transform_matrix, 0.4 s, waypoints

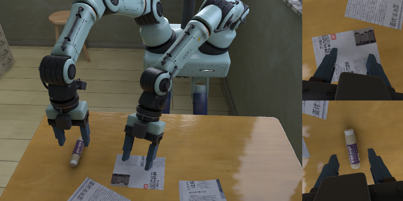R 515 -350 60, 8 0 -100, 0 -100 0, 60. L 556 -169 32, 48 -20 -85, -40 -92 -1, 60. Camera 991 -113 609, -77 -3 -64, -4 100 0
right matrix: 0.996 0.004 0.084 0.515 0.004 -1.000 0.005 -0.350 0.084 -0.005 -0.996 0.060; gripper: 0.060
left matrix: 0.780 -0.396 0.485 0.556 -0.340 -0.918 -0.203 -0.169 0.526 -0.007 -0.851 0.032; gripper: 0.060

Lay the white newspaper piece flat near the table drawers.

right matrix: 0.997 0.002 0.080 0.515 0.002 -1.000 0.003 -0.350 0.080 -0.003 -0.997 0.060
left matrix: 0.782 -0.396 0.482 0.556 -0.339 -0.918 -0.204 -0.168 0.523 -0.004 -0.852 0.024
